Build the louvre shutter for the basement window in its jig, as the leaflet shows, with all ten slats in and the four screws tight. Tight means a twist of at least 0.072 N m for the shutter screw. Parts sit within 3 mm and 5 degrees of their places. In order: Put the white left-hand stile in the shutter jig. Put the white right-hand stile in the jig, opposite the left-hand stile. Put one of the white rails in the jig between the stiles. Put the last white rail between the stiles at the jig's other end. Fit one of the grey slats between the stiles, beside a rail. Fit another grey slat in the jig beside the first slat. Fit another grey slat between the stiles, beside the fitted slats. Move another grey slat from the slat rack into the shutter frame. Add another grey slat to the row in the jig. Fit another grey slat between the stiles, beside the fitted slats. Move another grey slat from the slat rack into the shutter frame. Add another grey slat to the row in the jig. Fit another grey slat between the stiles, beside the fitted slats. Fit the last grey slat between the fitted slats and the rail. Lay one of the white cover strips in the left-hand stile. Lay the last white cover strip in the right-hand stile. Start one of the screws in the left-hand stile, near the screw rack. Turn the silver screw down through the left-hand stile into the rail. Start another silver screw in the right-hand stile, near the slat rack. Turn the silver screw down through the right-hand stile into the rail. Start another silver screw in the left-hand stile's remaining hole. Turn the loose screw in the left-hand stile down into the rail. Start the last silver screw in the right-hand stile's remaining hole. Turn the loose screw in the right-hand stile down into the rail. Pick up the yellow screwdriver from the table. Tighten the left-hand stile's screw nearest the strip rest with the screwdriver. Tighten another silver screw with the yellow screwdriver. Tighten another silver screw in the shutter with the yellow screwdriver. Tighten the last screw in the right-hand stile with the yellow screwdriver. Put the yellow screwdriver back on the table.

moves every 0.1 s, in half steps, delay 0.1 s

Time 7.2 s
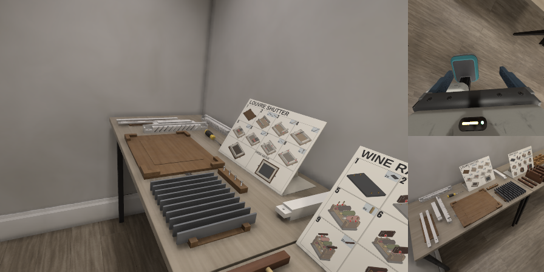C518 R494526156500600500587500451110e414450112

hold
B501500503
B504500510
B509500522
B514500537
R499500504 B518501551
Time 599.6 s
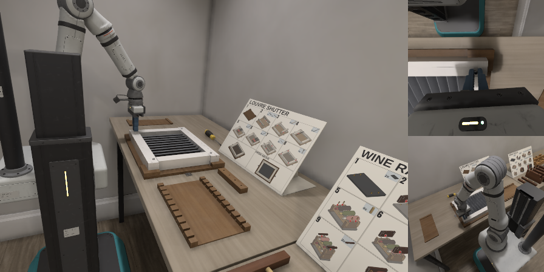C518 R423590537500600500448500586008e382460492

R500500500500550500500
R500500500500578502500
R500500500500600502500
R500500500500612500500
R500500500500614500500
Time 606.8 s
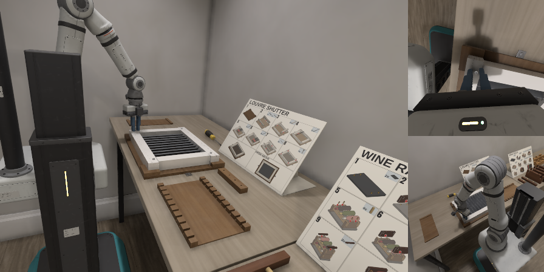C518 R424590537500600500563500577015e382460492

R500500500500386500500
R500500500502386500500
R500500500502398500500
R500500500500420500500
R500500500500448500500
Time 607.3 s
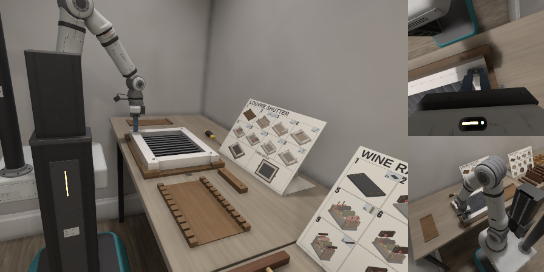C518 R424590537500600501470499595015e382460492

hold
hold
R500498500500500500500
R500500500500500500485
R500500500
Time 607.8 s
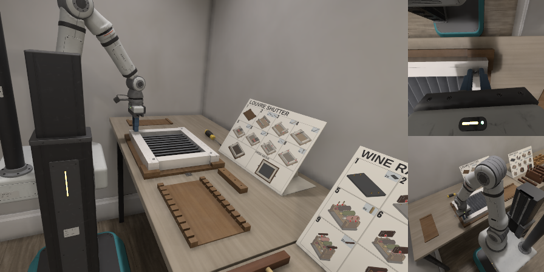C518 R423590537499600501449499586015e382460492

hold
hold
hold
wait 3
R500500500500522500500
R500500500500550500500
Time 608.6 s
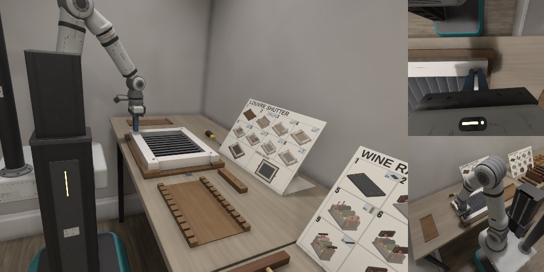C518 R423590537499600501450499586008e382460492

R500500500500580500500
R500498500498600500500
R500498500498610500500
R500498500500614500500
R500498500500616500500
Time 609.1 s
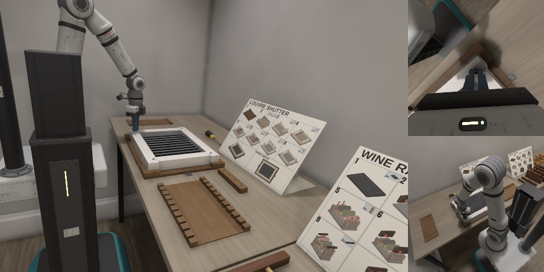C518 R424590537500600500527500596008e382460492

R500498500500616502500
R500498500500614502500
R500498500500614500500
R500498500498614500500
R498498500500614500500
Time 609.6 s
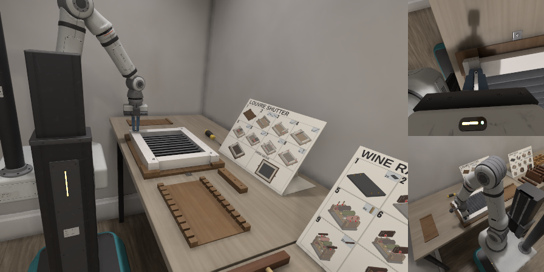C518 R424590536500600501597500526008e382460492

R498498500500614502500
R498498500500614502500
R500498500500616502500
R500498500500616500500
R500498500500614500500
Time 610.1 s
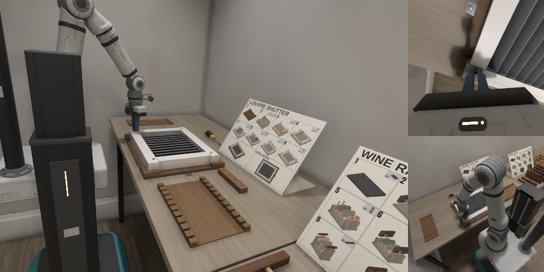C518 R424590536500600501572500431008e382460492

R500498500500614500500
R500498500500614502500
R500498500500614502500
R500498500500614500500
R500498500500614500500
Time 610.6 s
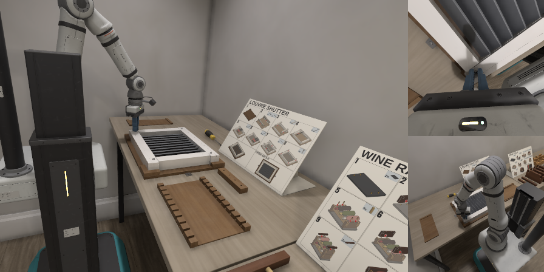C518 R423590536500600500479500402008e382460492

R500498500500614500500
R500498500500616500500
R500498500500616500500
R500498500500614500500
R500498500500614500500
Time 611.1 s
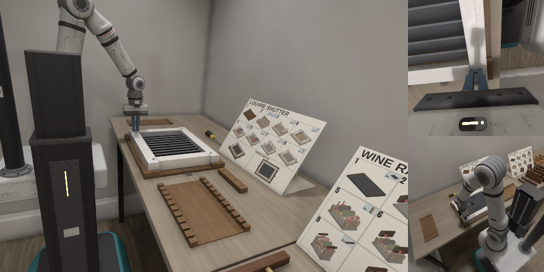C518 R423590536500600500409500458008e382460492

R500498500500610500500
R500498500500592500500
R500498500500568500500
R500498500500538500500
hold
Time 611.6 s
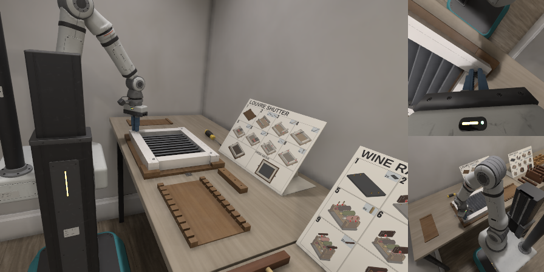C518 R423590537500600500411500545008e382460492

hold
hold
R500498500500500500515
R500498500500500500507
hold
hold
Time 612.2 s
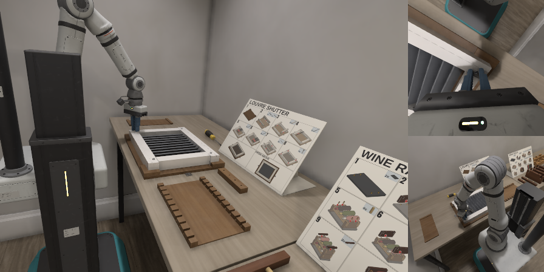C518 R423590537500600500412500547018e382460492

hold
hold
hold
hold
R500500500500488500500
R500500500500468500500
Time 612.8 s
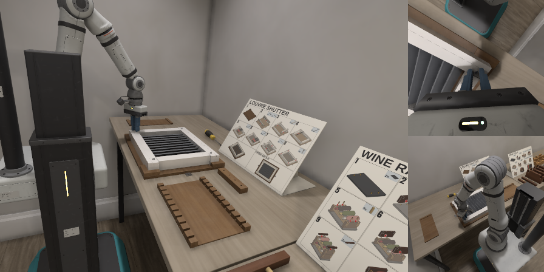C518 R423590537500600500412500547015e382460492

R500500500500442500500
R500500500500416500500
R500500500500398500500
R500500500500394500500
R500500500500394500500
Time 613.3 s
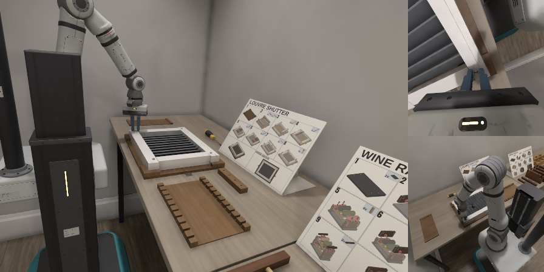C518 R423590536500600500402500482015e382460492

R500500500500392500500
R500500500500392500500
R500500500500394500500
R500500500500394500500
R500500500500392500500
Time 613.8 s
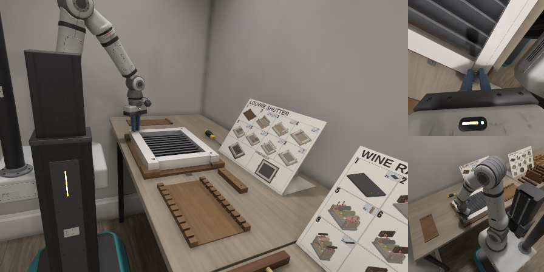C518 R423590536500600500458500409015e382460492

R500498500500392500500
R500498500500394500500
R500500500500394500500
R500500500500394500500
R500500500500392500500
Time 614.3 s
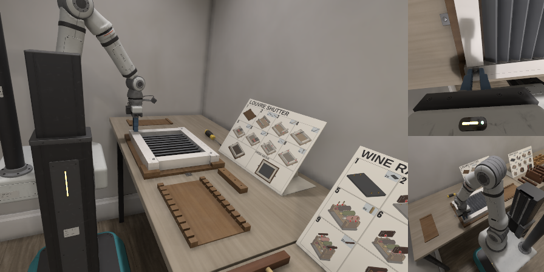C518 R423590536500600500550500413015e382460492

R500500500500392500500
R500500500500392500500
R500500500500394500500
R500498500502394500500
R500498500502394500500
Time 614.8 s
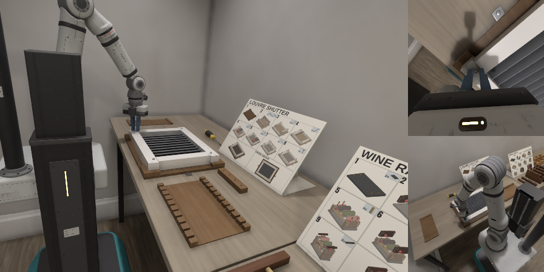C518 R424590536499600500600501491015e382460492

R500500500500392498500
R500500500500392498500
R500500500500392500500
R500500500500394500500
R500500500500394500500
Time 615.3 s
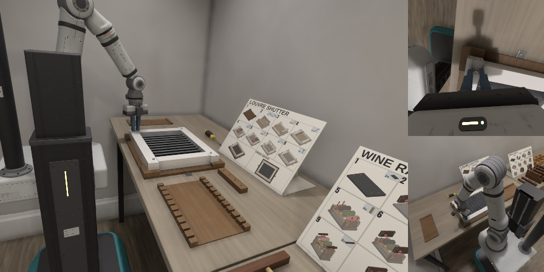C518 R424590537499600500564500577015e382460492

R500500500500394500500
R500500500502394500500
R500500500502392500500
R500500500500404498500
R500500500500424498500
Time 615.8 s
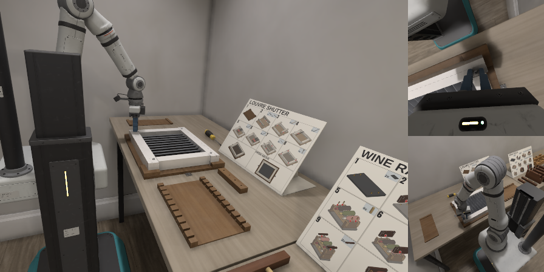C518 R423590537499600501475499597015e382460492

R500500500500452500500
hold
R500500500500496500500
R500500500
R500500500500500500485
hold
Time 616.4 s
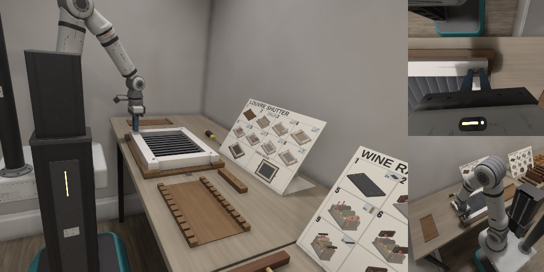C518 R423590537500600500448500585015e382460492

hold
hold
hold
hold
hold
